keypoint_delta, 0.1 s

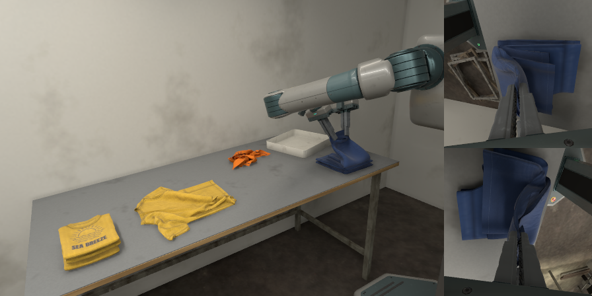R 580 506 1467, -12 87 -48, 46 -38 -80, 4. L 505 506 1422, 47 87 -13, -46 37 80, 6. Base. Camera 665, -3 34 94, 100 8 0

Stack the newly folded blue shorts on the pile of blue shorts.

R486532528510492482505493491 L485531529510494482505494490 B500500500
